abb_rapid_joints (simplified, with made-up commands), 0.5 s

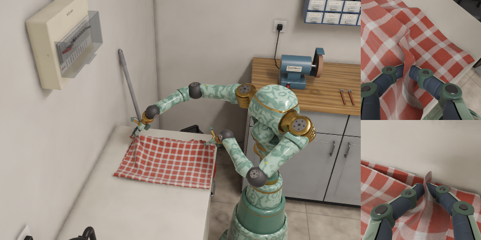R joints 72 67 -79 67 -117 46 -51, 499 -484 973, 55 -28 -79, -46 -89 -1, 0, tips 0 -2 96, 0 6 97. L joints 58 3 -87 112 45 -58 106, 221 -218 972, 0 -73 -68, -100 0 0, 0, tips 0 -7 94, 0 -13 96. Torso joints 438. Camera 1179 923 2169, -46 -67 -58, -82 57 -1
T_ROB_R: MoveAbsJ [71.9,66.8,-79.3,67.1,-116.9,46.3,-51.5], v10, fine, tool0;
T_ROB_R: g_MoveTo 0.0;
T_ROB_R: Set_thumb [0.0,-1.6,96.5];
T_ROB_R: Set_index [0.0,6.2,97.5];
T_ROB_L: MoveAbsJ [57.8,3.0,-87.0,111.9,45.0,-57.7,106.2], v10, fine, tool0;
T_ROB_L: g_MoveTo 0.0;
T_ROB_L: Set_thumb [0.0,-7.2,93.8];
T_ROB_L: Set_index [0.0,-13.2,95.9];
Set_torso [438.2];

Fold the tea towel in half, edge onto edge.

T_ROB_R: MoveAbsJ [70.7,67.1,-79.5,65.1,-114.5,46.1,-53.8], v40, fine, tool0;
T_ROB_R: Set_thumb [0.0,17.8,83.5];
T_ROB_R: Set_index [0.0,-22.1,77.3];
T_ROB_L: MoveAbsJ [56.9,0.6,-89.3,109.7,42.8,-57.3,107.7], v40, fine, tool0;
T_ROB_L: Set_thumb [0.0,-19.1,84.1];
T_ROB_L: Set_index [0.0,11.0,82.8];
